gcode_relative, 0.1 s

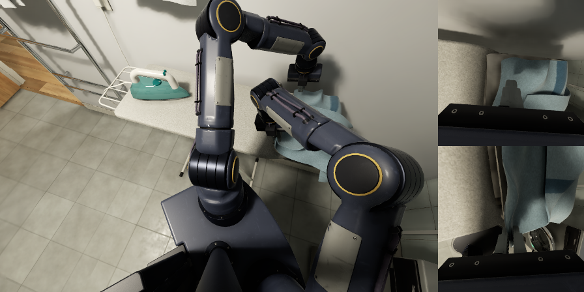R 344 246 996, 29 -28 -91, 65 -65 40, 8. L 561 387 1017, 31 -3 -95, 68 -69 25, 0. Camera 2 58 1584, 20 39 -90, 89 -46 0

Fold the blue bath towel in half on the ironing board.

T1 G91 G1 X0.0 Y0.0 Z0.0 A0.0 B0.0 C0.0 S6.0
T2 G91 G1 X1.3 Y-1.3 Z-1.6 A0.6 B1.4 C0.0 S0.3
